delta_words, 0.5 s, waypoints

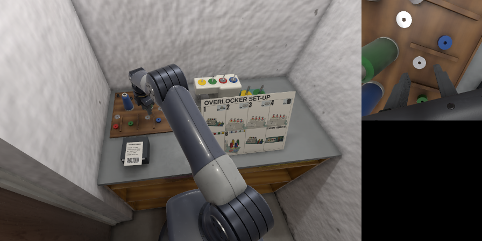R -181 737 604, 1 100 0, 68 -1 -74, 42. Base. Head -7 54. Camera 817, 0 81 59, 100 0 0

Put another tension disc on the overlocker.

R left 9 down 56 near 3 ccw 3 B500500500 E500500
